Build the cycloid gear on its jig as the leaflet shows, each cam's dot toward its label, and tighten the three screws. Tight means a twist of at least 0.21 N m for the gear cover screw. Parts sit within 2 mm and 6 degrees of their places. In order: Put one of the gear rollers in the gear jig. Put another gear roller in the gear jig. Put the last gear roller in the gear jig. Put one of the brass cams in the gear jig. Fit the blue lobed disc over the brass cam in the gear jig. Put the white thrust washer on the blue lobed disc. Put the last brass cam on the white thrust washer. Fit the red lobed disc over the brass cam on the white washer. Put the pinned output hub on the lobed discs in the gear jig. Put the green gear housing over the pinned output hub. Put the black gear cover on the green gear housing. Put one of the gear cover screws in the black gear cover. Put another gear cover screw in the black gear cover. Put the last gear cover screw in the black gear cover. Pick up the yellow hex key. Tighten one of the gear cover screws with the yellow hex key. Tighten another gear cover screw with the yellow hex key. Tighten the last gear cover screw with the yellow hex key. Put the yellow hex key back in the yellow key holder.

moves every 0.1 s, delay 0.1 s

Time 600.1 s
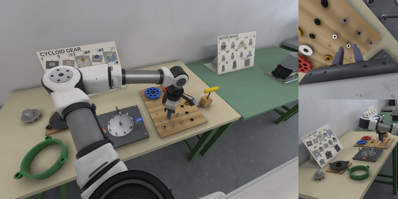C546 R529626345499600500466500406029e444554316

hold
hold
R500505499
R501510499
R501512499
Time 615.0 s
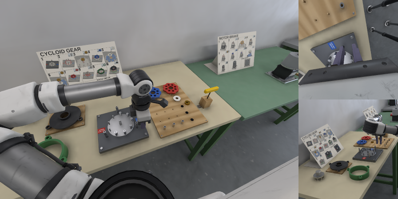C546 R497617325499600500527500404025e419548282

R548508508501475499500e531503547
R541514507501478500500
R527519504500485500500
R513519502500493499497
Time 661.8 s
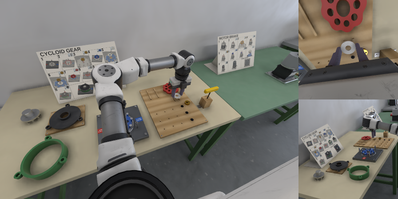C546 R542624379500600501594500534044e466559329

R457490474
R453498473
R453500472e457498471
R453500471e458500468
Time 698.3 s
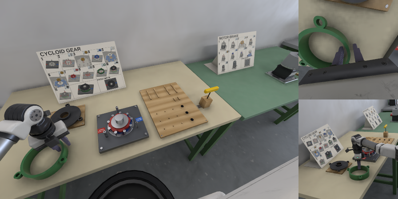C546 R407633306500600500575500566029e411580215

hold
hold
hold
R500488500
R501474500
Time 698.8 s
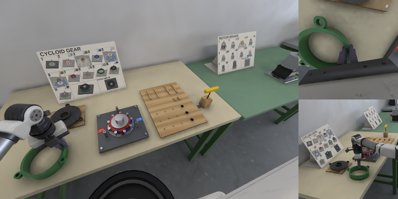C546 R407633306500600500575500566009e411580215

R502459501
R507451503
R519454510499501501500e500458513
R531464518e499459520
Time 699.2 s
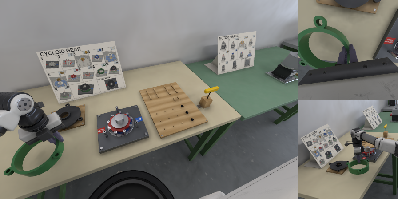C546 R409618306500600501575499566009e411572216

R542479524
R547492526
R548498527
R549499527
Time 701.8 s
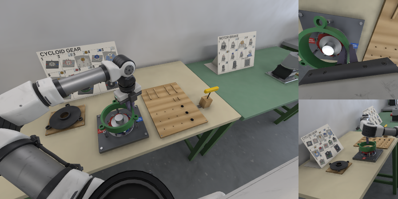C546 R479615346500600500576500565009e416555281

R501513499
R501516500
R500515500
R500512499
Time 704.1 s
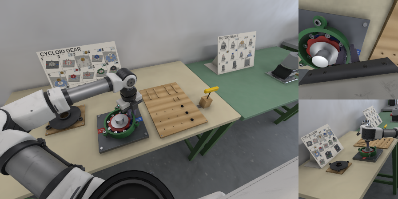C546 R479628346500600500576500565015e415561283

R500478500
R499471500
R496471500500500500506
R480478500
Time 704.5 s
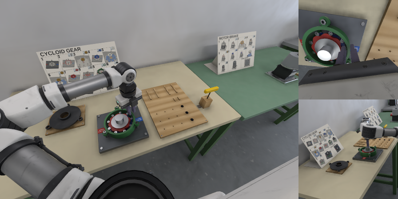C546 R479620346500600500576500565015e415557282

R462487500500500500514e490503476
R450494500
R447499500500500500509
R446500500
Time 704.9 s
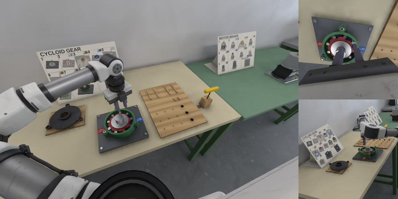C546 R465613346500600500576500565029e412557272

R446500501500500500508
R445500501
R445500500500500500507
R445500500
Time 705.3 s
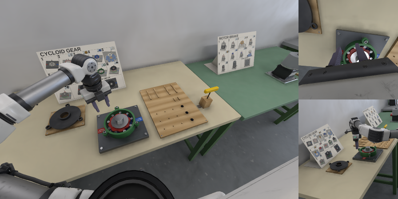C546 R442613346500600500576500565043e409559262

R446500500500500501507
R446500501
R446500501500500500507
R446501500
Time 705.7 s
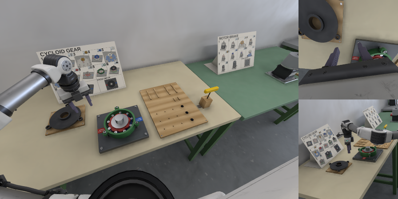C546 R419613346500600500576500565057e408561256

R446503500501500500505
R451512501
R459521501
R475525501
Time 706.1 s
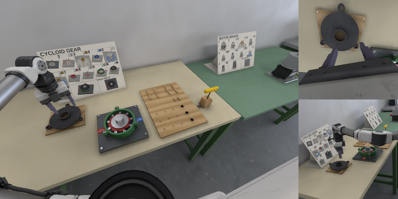C546 R396615346501600500576499565069e407564256

R489523501
R498514501
R500505500
hold
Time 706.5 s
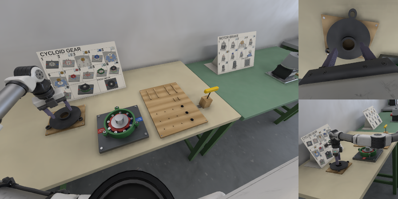C546 R389625346501600500576500565069e407568257

hold
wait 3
R501500501
hold
hold
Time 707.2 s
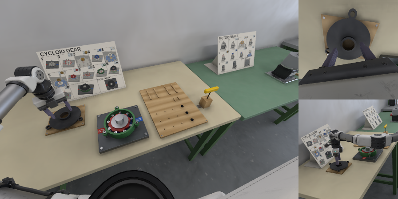C546 R389625346500600500576500565069e407568257

hold
R500506500
R500512501
R500515501
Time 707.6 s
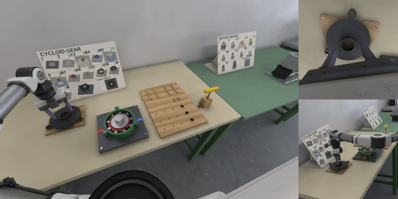C546 R390626346500600500576500565069e407569257

R500513500
R500508499
hold
hold
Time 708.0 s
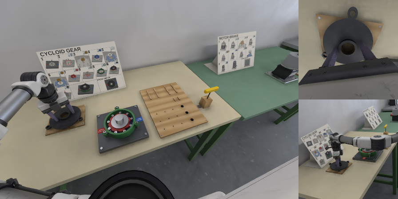C546 R390631346500600500576500565069e406571257

R500499500500500500460
R500500500500500500460
R500500500500500500460
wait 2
R500500501500500500460
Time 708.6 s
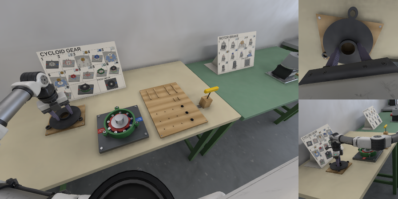C546 R390631346500600500576500565053e406571257

R500500501500500500490
R500500500500500500490
R500500500500500500490
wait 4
R500488500
R501475500e501491500
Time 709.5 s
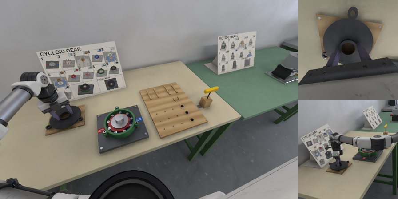C546 R390630346500600500576500565053e406571257

R507461499
R517456497
R531463495
R544476492
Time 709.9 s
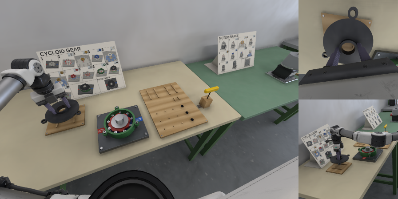C546 R394614345500600500576500565053e407565256

R551489491
R554496491
R555499491
R555499491
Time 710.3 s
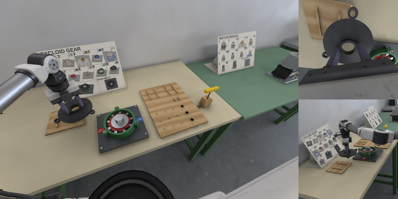C546 R416611342500600500576500565053e408560252

R555499491e501497503
R555499491e501497506
R555499491500500500500e502495510
R555499491
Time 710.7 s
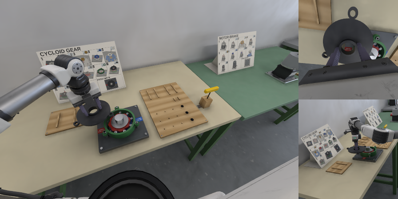C546 R439611338500600500576500565053e408558252

R554500491
R550500492
R539502494
R526504496
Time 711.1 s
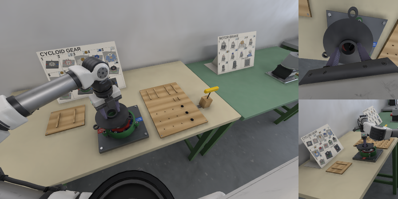C546 R461611335500600500576500565053e410555259

R513503498
hold
hold
hold
R500502500
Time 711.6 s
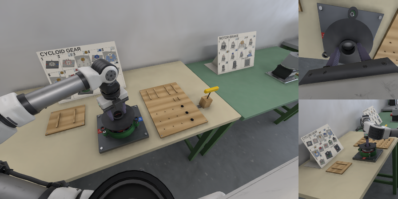C546 R466612334500600500576500565053e410554262

R500504501
R500505501
R500503500
R500502499
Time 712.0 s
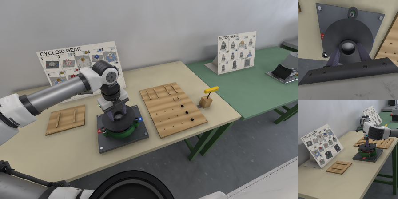C546 R466614334500600500576500565053e410555263

hold
R500502500
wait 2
R500502499500501500500
R499501499
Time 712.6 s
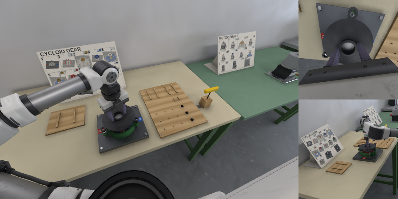C546 R466614334500600500576500565053e410555263

hold
hold
hold
R501499500
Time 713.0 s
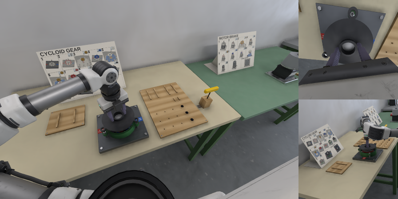C546 R466614334500600500577500564053e410555262

R501499500500499500500
hold
hold
hold
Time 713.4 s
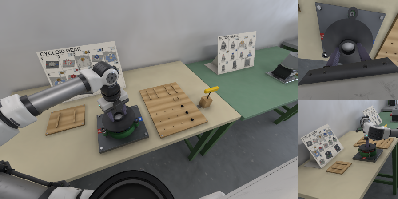C546 R466615334500600500576500565053e410555263

R500503500
R500508500
R500509500
R500507500
hold
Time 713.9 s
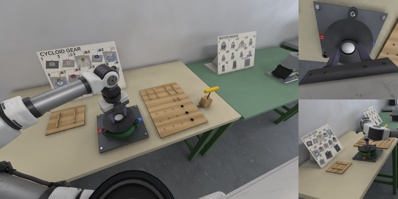C546 R466618334500600500576500565053e410556263

R500501500
R500499500
hold
hold
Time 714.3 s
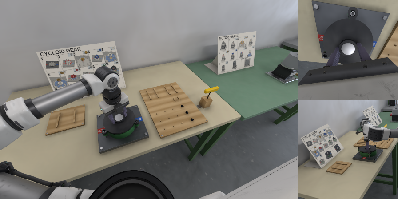C546 R466619334500600500576500565053e410557263

R500501500
R500505500500500500514
R500504500501500500511
hold
hold
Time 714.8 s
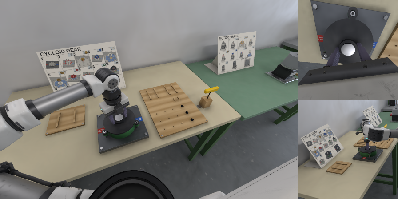C546 R466620334500600501576500565053e410558263

hold
hold
hold
hold
R501490500
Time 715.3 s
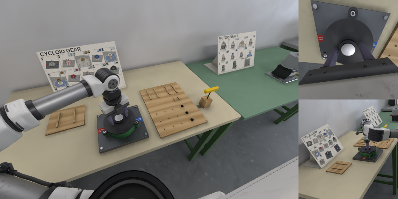C546 R466620334500600501576500565064e410558263

R505481500499500500496
R520482502499498500500
R537490504500496500491e509491528
R547496505500495500500
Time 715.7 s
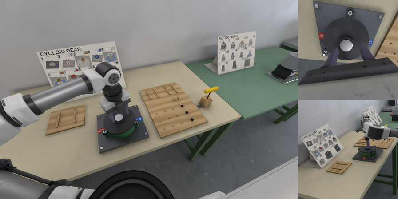C546 R469615335500600500575500566060e411554265

R550499505500495500495
R551500505500494500500
R551500505500494500495
R552500505500495499500
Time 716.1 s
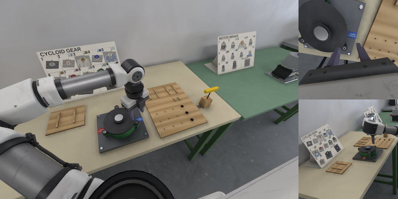C546 R490614337499600500570500572050e418550282

R552499505500495499496e528501543
R551500505500494500500e530504543
R551500505500494500495e534502541
R551500506500495500500e536510542
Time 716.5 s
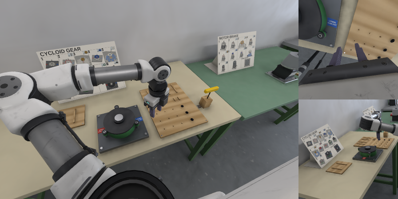C546 R513613339500600500564500577041e431548301

R552500505500495500495e539512540
R552500505500494499500e542505534
R551500505501494500495
R551502505501495500500
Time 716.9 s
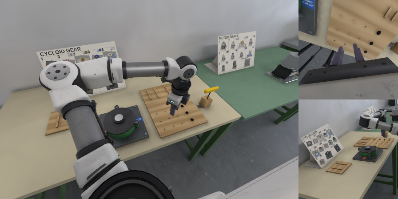C546 R535614341500600499557501582031e447551317

R549508505500495499500
R539520505500496499500
R528531503500497500500
R515532501
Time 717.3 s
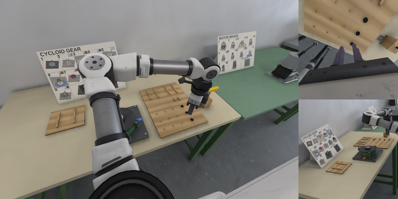C546 R555618343500600500551501586026e466551327

R505525500501499499503
R500513500
R499504500
hold
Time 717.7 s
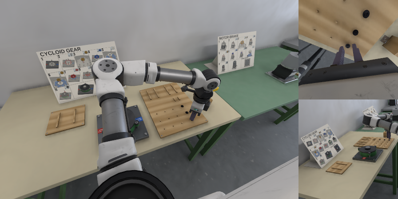C546 R559628343500600500549500587026e470556330

R500500500500500500495
hold
hold
R501503499
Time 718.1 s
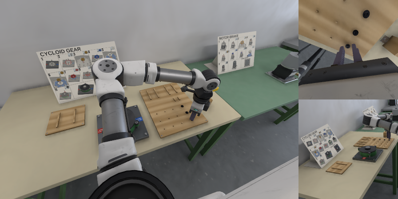C546 R559628343500600500549500587024e470556330

R501506497
R501509497
R501509498
hold
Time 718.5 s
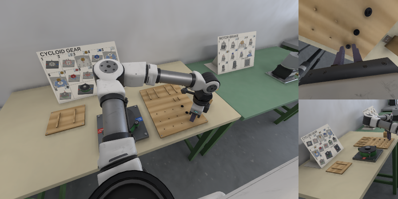C546 R559631342500600500549500587024e470557330

R500502500
hold
R500500500500501500476
hold
R500500500500500500500
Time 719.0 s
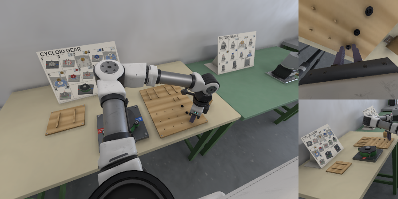C546 R559632342500600500550500587024e470557330

R500500500
hold
hold
hold
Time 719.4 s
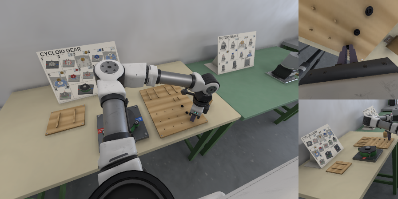C546 R559632342500600500550500587008e470557330

hold
R500489500
R499476500e497492497
R495463499500498500500
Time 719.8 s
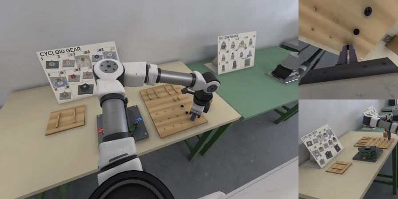C546 R559630342500600500550500587008e470556330

R489457498500496500500
R475461494500492500500
R461472491499488500500
R451485489499485500500
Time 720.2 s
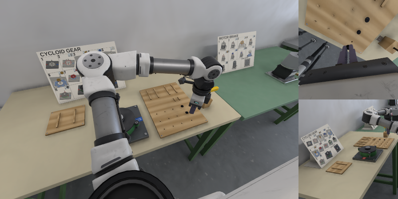C546 R551613340500600501542499591008e464549325

R447495488499483501500e453494470
R446500487500483501500e453498467
R446501487500483501500
R446501488499483500500
